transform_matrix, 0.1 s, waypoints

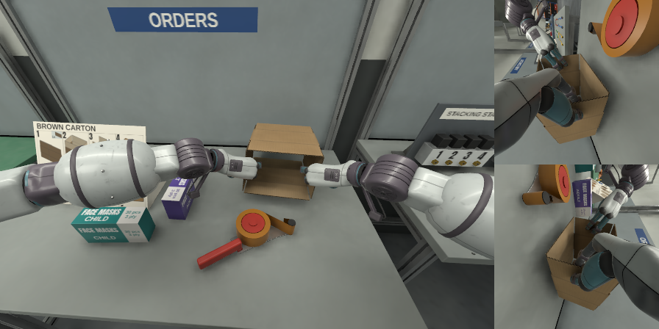R 741 -235 127, 79 -13 -60, 16 99 0, 0, tips 23 48 153, 32 66 154, 6 66 154. L 777 2 128, 79 -12 -60, 15 99 0, 0, tips 23 -47 153, 33 -64 155, 6 -66 154. Base. Head 0 38. Camera 238 0 566, 79 0 -61, 0 -100 0
right matrix: -0.591 0.161 0.790 0.741 0.100 0.987 -0.126 -0.235 -0.800 0.004 -0.600 0.127; gripper: 0.000; thumb: 0.023 0.048 0.153; index: 0.032 0.066 0.154; middle: 0.006 0.066 0.154
left matrix: -0.593 0.153 0.791 0.777 0.089 0.988 -0.124 0.002 -0.800 -0.003 -0.600 0.128; gripper: 0.000; thumb: 0.023 -0.047 0.153; index: 0.033 -0.064 0.155; middle: 0.006 -0.066 0.154
base: 0.000 0.000 0.000
head: -0.002 0.663

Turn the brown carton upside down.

right matrix: -0.758 0.163 0.632 0.731 0.127 0.987 -0.102 -0.235 -0.640 0.003 -0.768 0.177; thumb: 0.025 0.074 0.142; index: 0.029 0.049 0.147; middle: 0.007 0.059 0.150
left matrix: -0.759 0.152 0.633 0.767 0.116 0.988 -0.098 0.002 -0.641 -0.002 -0.768 0.178; thumb: 0.024 -0.074 0.141; index: 0.029 -0.045 0.146; middle: 0.007 -0.057 0.149
base: 0.000 0.000 0.001
head: 0.000 0.663
